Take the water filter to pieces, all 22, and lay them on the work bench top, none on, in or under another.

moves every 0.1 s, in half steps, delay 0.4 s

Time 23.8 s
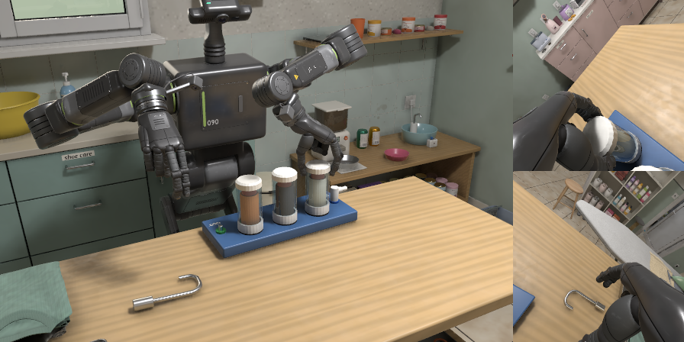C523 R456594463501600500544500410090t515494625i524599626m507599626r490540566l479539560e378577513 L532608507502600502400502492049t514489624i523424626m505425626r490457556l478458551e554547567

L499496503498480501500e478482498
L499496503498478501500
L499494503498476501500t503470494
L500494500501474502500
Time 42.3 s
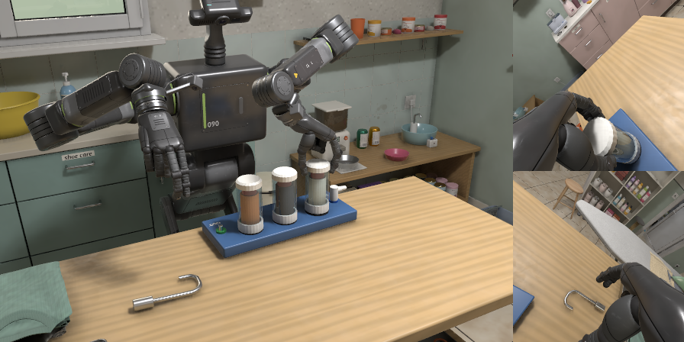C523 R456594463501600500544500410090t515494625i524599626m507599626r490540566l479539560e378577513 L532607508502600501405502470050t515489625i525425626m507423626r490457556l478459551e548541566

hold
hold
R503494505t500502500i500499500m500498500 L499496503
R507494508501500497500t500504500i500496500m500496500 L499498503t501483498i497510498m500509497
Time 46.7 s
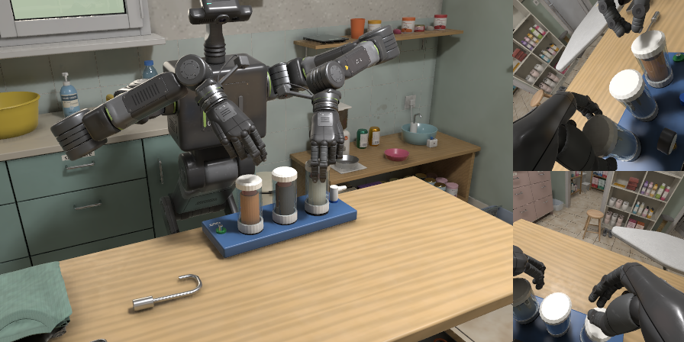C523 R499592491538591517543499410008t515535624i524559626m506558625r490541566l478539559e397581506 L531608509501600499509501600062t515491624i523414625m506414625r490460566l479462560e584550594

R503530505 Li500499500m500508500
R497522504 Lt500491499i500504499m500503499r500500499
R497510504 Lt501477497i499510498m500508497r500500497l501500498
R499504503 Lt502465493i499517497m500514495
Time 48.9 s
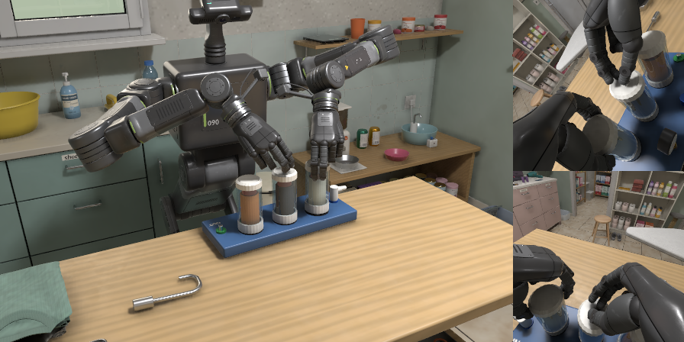C523 R513600498547586519543497410006t515536624i524558626m506556624r490541566l478539559e405588505 L531608509501600499509501600049t515488624i524423625m506424625r490458557l478459551e584550594

hold
Rm500507505
hold
Rm500508505
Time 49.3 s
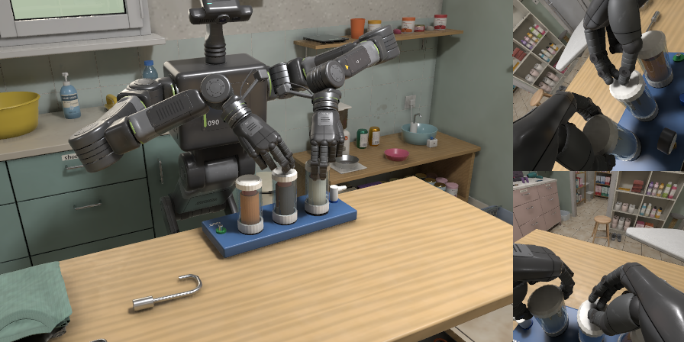C523 R513600498547586519543497410005t515536624i524558626m506555624r490541566l478539559e405588505 L531608509501600499509501600049t515487624i524422626m506424625r490458556l478459551e584550594

Rm500508505 L496482500
R497522506 L496480500
Rm500509506 L496478500
R497524506 L496476500
Rm500510506
hold
L496476500
Rm500511506
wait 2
R498526505m500512506 L495474498
L493472499
R498528505 L494470501
Rm500513507 L494468501
R498528505m500514507
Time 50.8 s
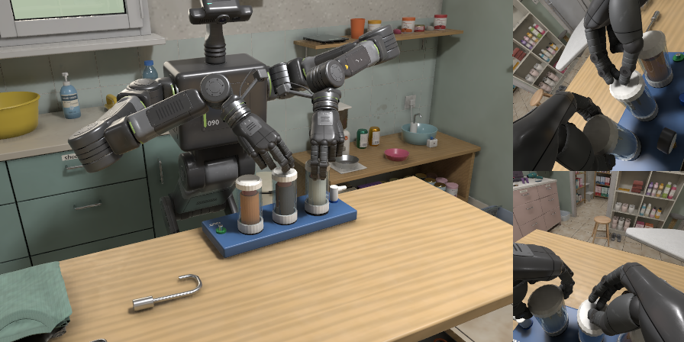C523 R512600498548586519543496410005t515536624i524558626m506556624r490541566l478539559e404588505 L531607509501600499509500600049t515487624i524422626m506424626r490458556l478459551e584550594

L495466498
Rm500515507
Rm500516507 L495466498
hold
Rm500517508
Rm500518508
L495466498496502502500
Rm500519508 L494466497496506502500
L494466494496512500500
Rm500520508 L493466492496518500500
L495466491496520502500
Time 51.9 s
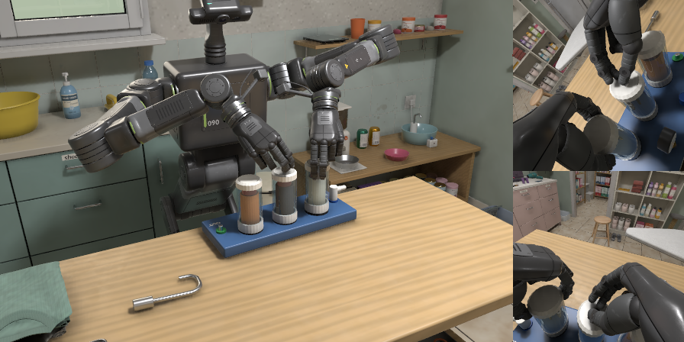C523 R513600498548586519543496410005t515536624i524558626m506555624r490541566l478539559e404588505 L531607509501600500509500600049t515487624i524422626m506423626r490458556l478459551e584550594

Rm500520508 L494466494496520502500
Rm500520508 L494466494496520502500
L494466494496518502500
Rm500521508 L494466494496514502500e496492502
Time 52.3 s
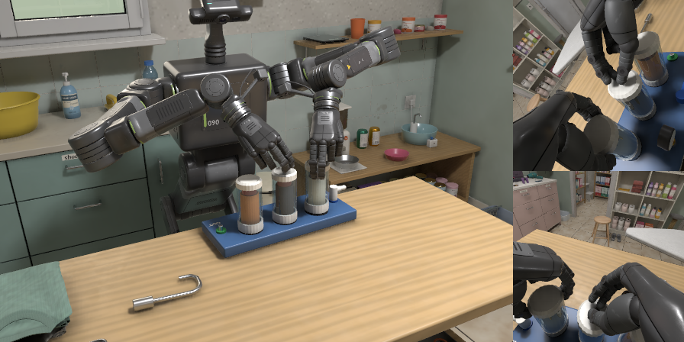C523 R512600498547586519543496410005t515536624i524558626m506556624r490541566l478539559e404588505 L531607509501600499516500599049t516487624i524422626m506424626r490458556l478459551e584551594

hold
hold
Rm500522508
hold
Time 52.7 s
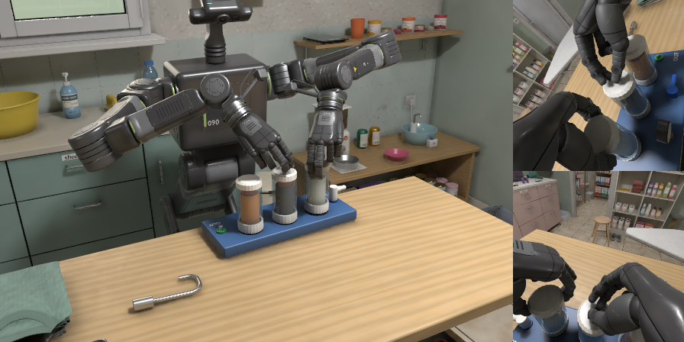C523 R512600498547586519543496410006t515536624i524558626m506556624r490541566l478539559e404588505 L531607509500600500529500596049t516488625i524423626m506424626r490458556l478459551e586554594

hold
R499532503m501522508 L495464496
L495462496497500499500
R500534504m501523508
R500536504 L495460496
Rm500523508 L496458497
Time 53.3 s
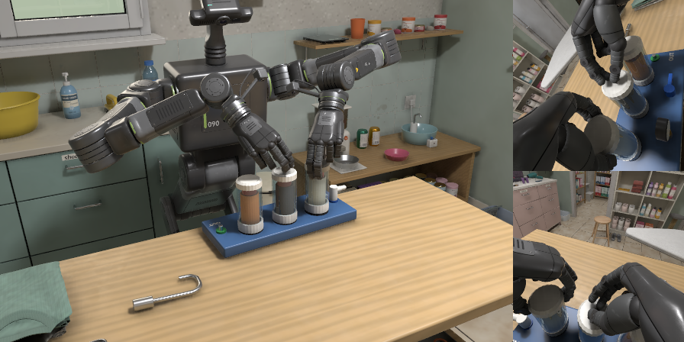C523 R512600498547586519543496410006t515536624i524558626m506556625r490541566l478539559e405588504 L531607509500600500532500595049t516488625i524423626m506424626r490458556l478459551e585553595

L495458496
Rm500524508 L495458496
hold
hold
R498536505
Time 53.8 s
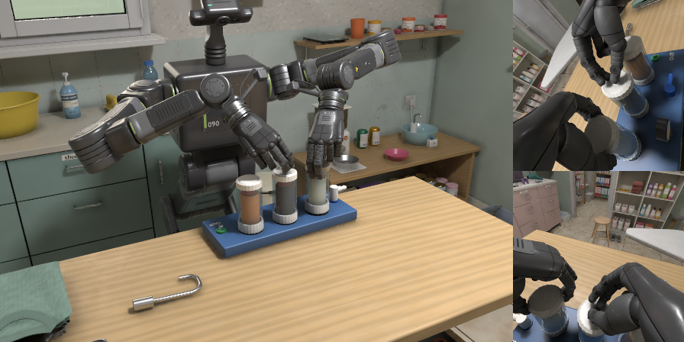C523 R513600498548586519543496410006t515536624i524558626m506556624r490541566l478539559e405588504 L531607509501600500532500595049t516488625i524423626m506424626r490458556l478459551e585553594

hold
R498534505m499522509 L495464498
R498532505m499521508 L495470498
R498528505 L495476498
R497526504m499520508 L494480497
R497522504 L492486498
R498518501m500518508 L493492499
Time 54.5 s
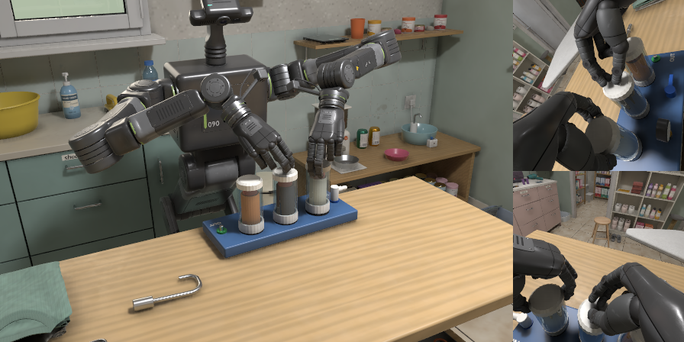C523 R513600498548586519543496410006t515536624i524558626m506558624r490541566l478539559e405588504 L532606509501600499532501595049t516488625i524423626m506424626r490458556l478459551e585553595

R498514501m500517507 L494496501
R500510500 L494500501
R500508500m500516506 L495504503
R500506500m500515505
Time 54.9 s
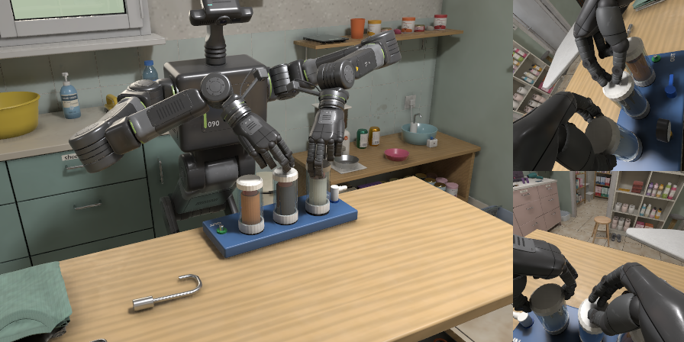C523 R513600499547586519543496410007t515536624i524558626m506560625r490541566l478539559e405588504 L532606509501600498531501595049t516488625i524423626m506425626r490458556l478459551e585553595

R500504500m501514505
R500504500m501513504
Rm501512504
Rm501510503
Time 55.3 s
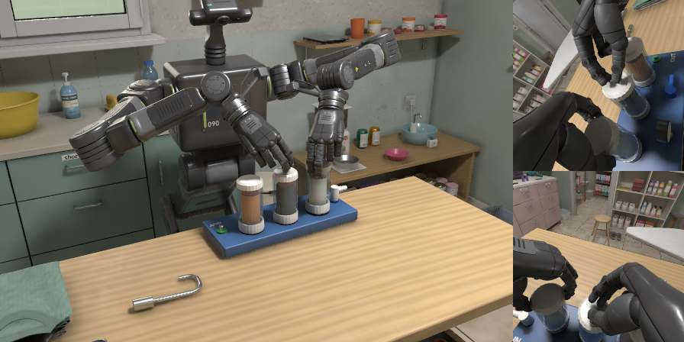C523 R512599499546586520543498410008t515536624i524558626m506560627r490541566l478539559e405587504 L531607509501600498531502595049t515488624i524424625m506425626r490458556l478459551e586554595

Rm501509502
Rm501508502
R492500498502500499500m500507501
R480496493503500496500m500505501
R467486486503500494500m500503501
R455478484504500491500m500498500
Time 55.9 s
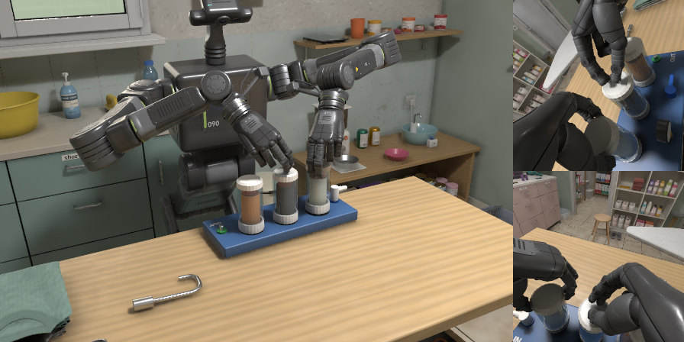C523 R512599499546586520543498410009t515536624i524558626m507563628r490541566l478539559e405587504 L531607509500600498531502595049t515488624i524424625m506425626r490458556l478459551e586554595

R442474477505500488500m500493498 L495502503500488500500
R434480470506500485500m499492497 L495502503500472500500
R425490463508500485500m499493497 L495502503500462500500t505463491i498517496m500516494r500499499
R422500461508500485500 L496502502500460500500
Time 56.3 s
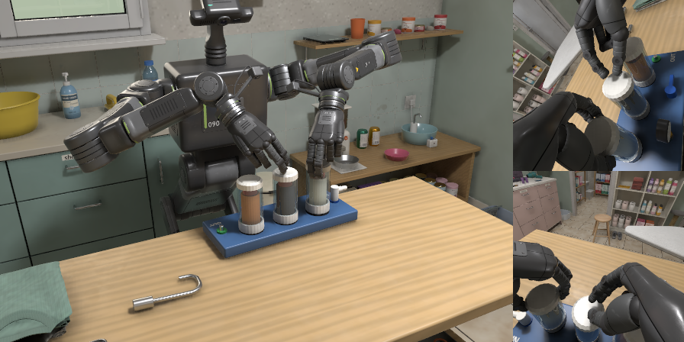C523 R509598497549585522543499410011t515536624i524558626m507567629r490541566l478539559e402588505 L531607509500600498532502595049t515488624i524424625m506425626r490458556l478459551e586554595

R420504457507500483500e416512541 L497500504502460499500e481474490
R418504458507500483500 L497500504502460499500
R422504461508500485500 L496500502500460500500
R428506464506500485500 L496500502500458500500t507463491
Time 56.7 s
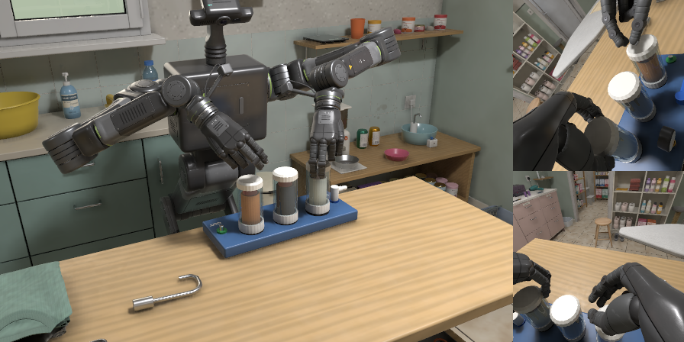C523 R496595491557578525542498409007t515536624i524558626m506559626r490541566l478539559e388590509 L531607508500600498513502599049t513488624i524424625m506425626r490458556l478459551e584551595

R437504468505500488500 L496500502500458500500e472478479
R445504471505500488500 L496500500502460499500
R457504480504498491500 L496500500502460499500t509463491
R469504485503500494500 L496500502500460500500
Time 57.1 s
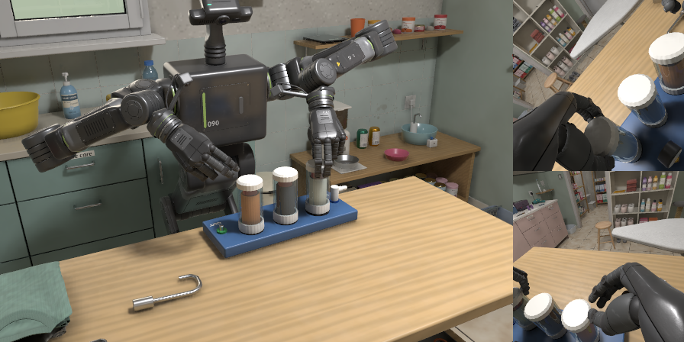C523 R481595482565570529542498409006t515536624i524558626m506558626r490541566l478539559e372592517 L531607508501600498486502599049t513488624i524424625m506425626r490457556l478459551e581547593

R482502492 L499500503500458500500
L499500503502458499500e468482474
L498500501502460499500
L498500501502460499500
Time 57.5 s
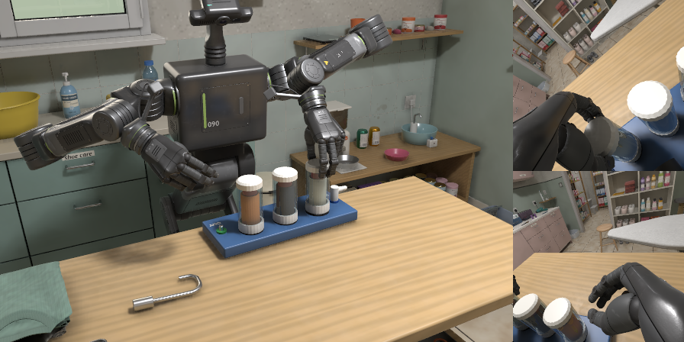C523 R471596477570565531543498410006t515536624i524558626m506558626r490541566l478539559e364593523 L531607508501600499459502591049t513488624i524424625m506425626r490457556l478459551e576543589

L497500504500460500500
L497500504500458500500
L497500504502458499500e462490473
L496500502502460499500
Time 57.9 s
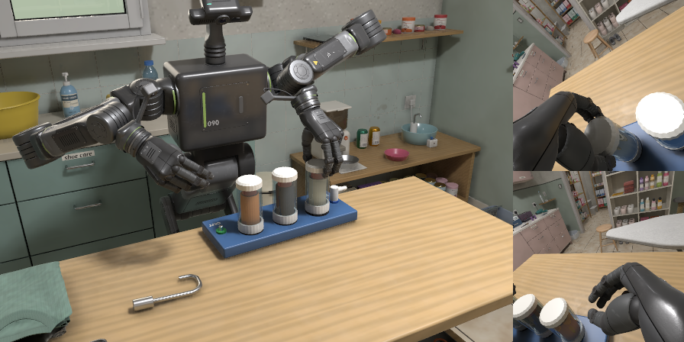C523 R469597476570564531542498409006t515536624i524558626m506558626r490541566l478539559e362593525 L531606508501600499436501577049t515488624i524424625m506425625r490457556l478459551e571540584

L496500502502460499500
L499498503502460499500
L499498503502458499500
L499498503502458499500
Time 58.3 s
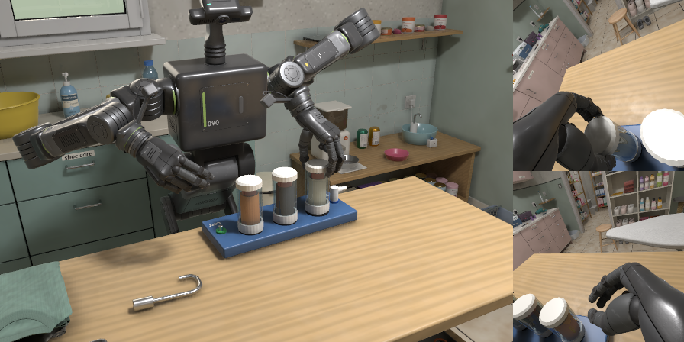C523 R469597476570564531542498409006t515536624i524558626m506558626r490541566l478539559e362593525 L532606508501600499417501556049t515488624i524423625m506425625r490457556l478459551e565538580

L502498504502458499500
R499496503 L502498504502460499500e471502480
L502496504500460500500
L502496504500460500500
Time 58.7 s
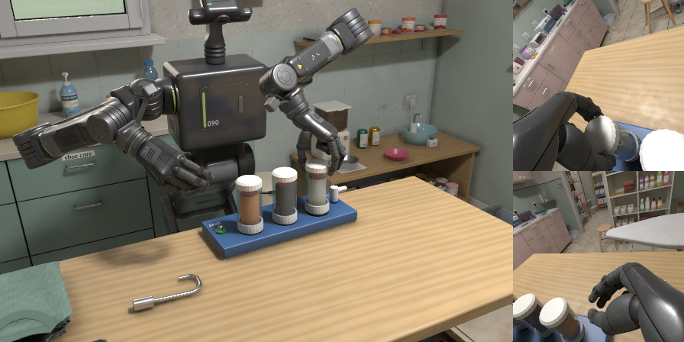C523 R469597476570564531542498409006t515536624i524558626m506558626r490541566l478539559e362593525 L531606508501600500405501532049t515488624i524423625m506424625r490457556l478459551e559538575

L502496504502458499500t506464491i497519496
L502498504502458499500
L502498504502458499500
L504498503500458500500
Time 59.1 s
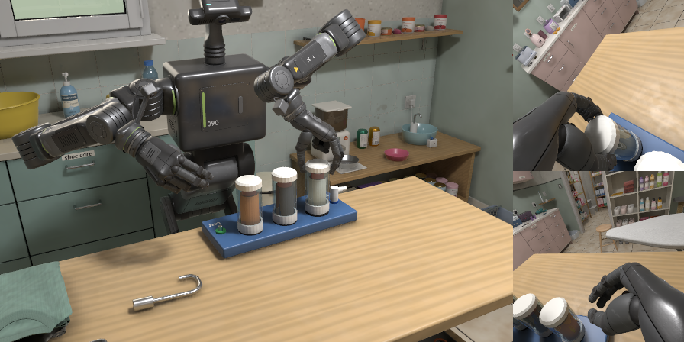C523 R469597476570564531542498409006t515536624i524558626m506558626r490541566l478539559e362593525 L532606508501600500400501505049t516487624i524423625m506424625r490457556l478459551e554538572

L502498504502460499500
L502498504502460499500e477510483
L503498505502460499500
L505498504499460498500t503465491
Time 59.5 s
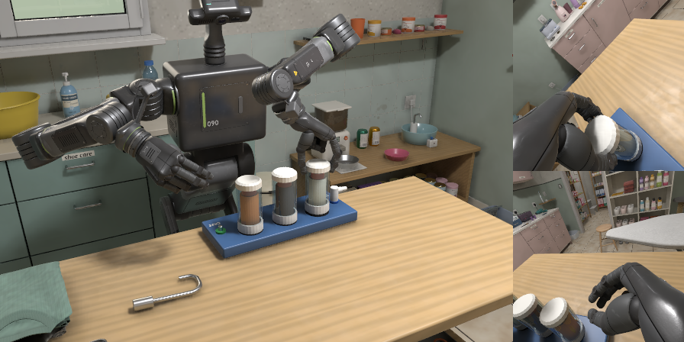C523 R469597476570564531542498409006t515536624i524558626m506558626r490541566l478539559e362593525 L532606508501600501403501477049t518487625i524422625m506424625r490457556l478459551e550541568

L505498504502470499500
hold
hold
hold
